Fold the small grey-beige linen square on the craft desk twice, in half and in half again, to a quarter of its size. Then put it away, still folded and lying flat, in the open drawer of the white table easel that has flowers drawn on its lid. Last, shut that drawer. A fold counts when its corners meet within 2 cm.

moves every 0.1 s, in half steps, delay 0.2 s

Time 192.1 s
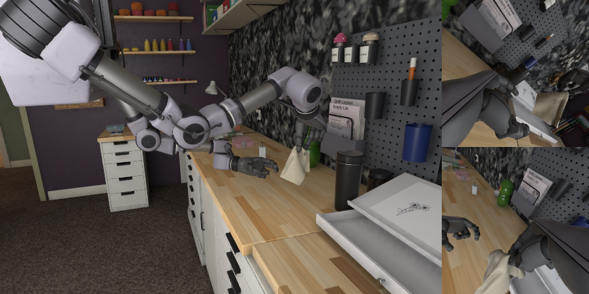C515 R560559460485598514568500573000t515537625i521550626m505549625r488541559l473539553e476532418 L537589491535504406406500465060t515491625i524416625m505416625r489460566l473463560e425557507

hold
hold
hold
hold
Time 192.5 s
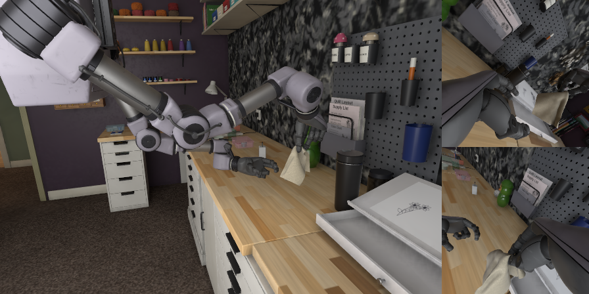C515 R560559460485598514568500573000t515537625i521550626m505549625r488541559l473539553e476532418 L537589491535504406406500465060t515491625i524416625m505416625r489460566l473463560e425557507

hold
hold
hold
hold
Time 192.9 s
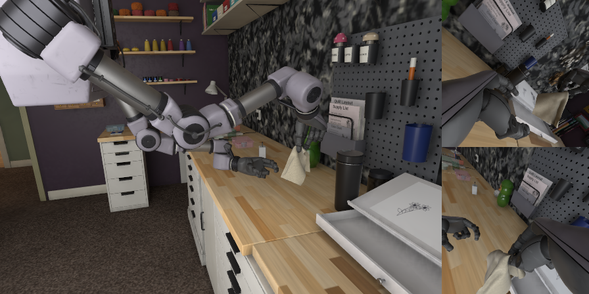C515 R560559460485598514568500573000t515537625i521550626m505549625r488541559l473539553e476532418 L537589491535504406406500465060t515491625i524416625m505416625r489460566l473463560e425557507

hold
hold
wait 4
R496498499500496500500 L499500496498502500500t500497500i500503500m500503500
R490496497502490498500 L495498491496504499500t500495500i500505500m500505500
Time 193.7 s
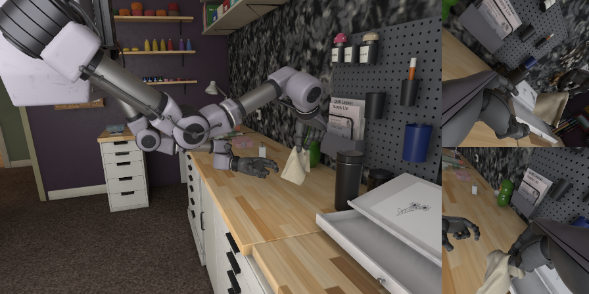C515 R560559460485598514568500573000t515537625i521550626m505549625r488541559l473539553e476532418 L537589491535504406406500465060t515491625i524416625m505416625r489460566l473463560e425557507

R483496494504480497500 L492496485494508499500
R477494493506474497500 L488496480490512497500t500496500i500502500m500502500
R473492492506470497500 L487496478488514496500t501486498i499507499m500507499r500500498l500500498
R471490492507468495500 L487496478488514498500t500500499i500501500m500501500r500500499l500499500
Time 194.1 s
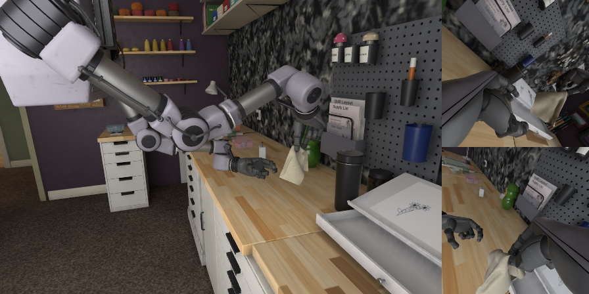C515 R557559459485598515560497580000t515537625i521550626m505549625r488541559l473539553e476533417 L536588488531500405405499469051t515487625i523420625m505420625r489460566l473463560e426557507

R471492492509466495500 L485496476488514498500t499503500i500498500m500499500l500500501
R471492492508466497500 L485496476488514496500r500500501l500500501
R473490492506468497500 L485494476488514496500
R471490492507468495500 L485494476488514498500t500501500
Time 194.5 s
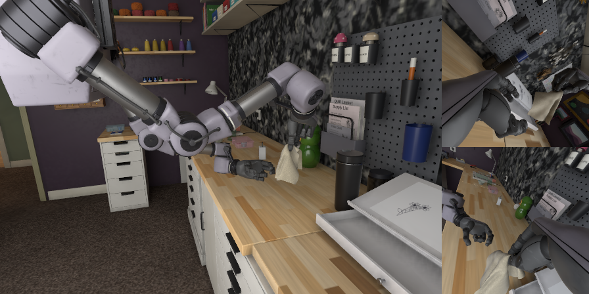C515 R551557458485598516539490592000t515537625i521550626m505549625r488541559l473539553e476535414 L532587483521491403402499479048t515484624i523422625m505422625r489460565l473462560e428556506

R471492492506468497500 L485498476490512499500
R475494493506470497500 L489498478490512497500
R483492494506478499500 L492496483492510497500
R488496496504486499500 L495496489494506499500
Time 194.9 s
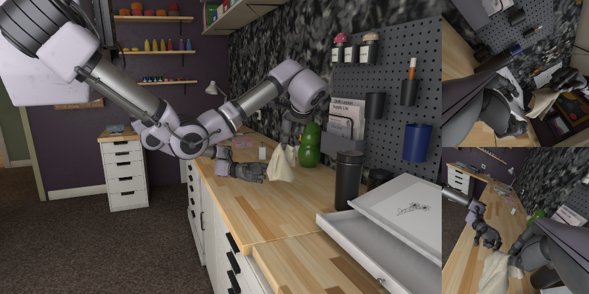C515 R545555456485597517516485598000t515537625i521550626m505549625r488541559l473539553e476537411 L529586478512483402401499488050t515486624i523421625m505421625r489460566l473462560e430556505

R494498497
R496500499500498502500 L498500500500502500500
hold
L500500500
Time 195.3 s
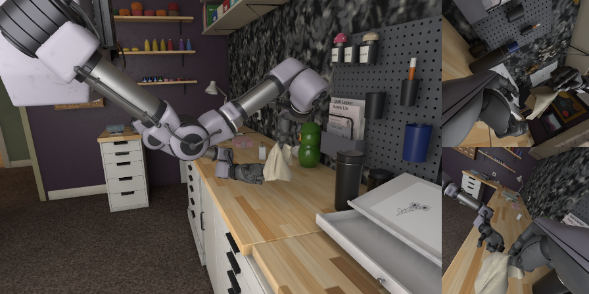C515 R542554455484597518507483598000t515537625i521550626m505549625r488541559l473539553e477537410 L528585476508479403400500492050t515486624i523421625m505421625r489460566l473462560e432555505

hold
hold
hold
L500500498
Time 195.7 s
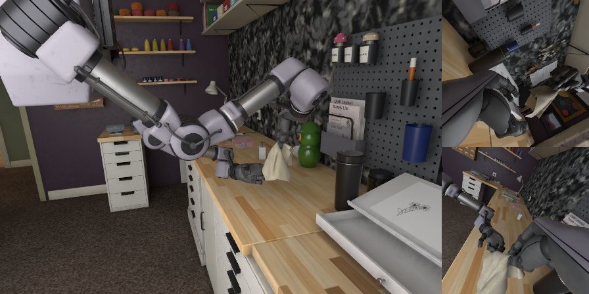C515 R542554455484597518507483598000t515537625i521550626m505549625r488541559l473539553e477537410 L528585476507479402400500493050t515486624i523421625m505421625r489460566l473462560e433555505

hold
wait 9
L501500492496500499500t500498500i500502500m500501500
L502500482492500499500t500495500i500505500m500504500
L504500466488500498500t500498500i500501500m500501500
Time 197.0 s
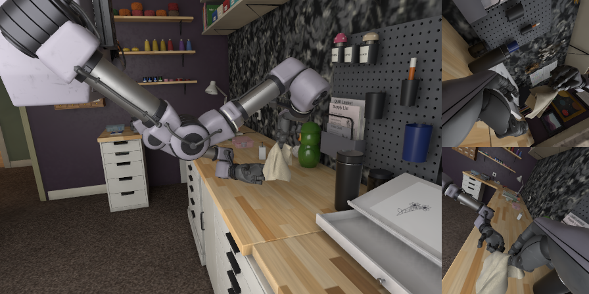C515 R542554455484597518507483598000t515537625i521550626m505549625r488541559l473539553e477537410 L528585475507479402400500493050t515486624i523421625m505421625r489460566l473462560e432555505

L507498459486500500500t501488498i500505499m500505499r500500499l500500499
L508496455486500500500t500499500i500501500m500501500r500500501l500500499
L507496459488500498500t500495500i500503500m500503500r500500499
L504494466492500499500t500504501i500500501m500500501r500500501l500500501
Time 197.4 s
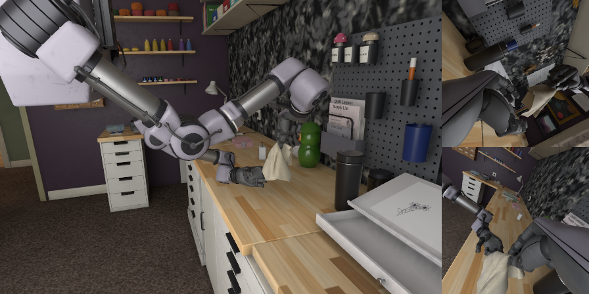C515 R542554455484597518507483598000t515537625i521550626m505549625r488541559l473539553e477537410 L528585469507472404400500493041t515480624i523424625m505424625r489460566l473462559e435554501

L504492472
L501492476t500503500
L501492480
L500494484r500500499
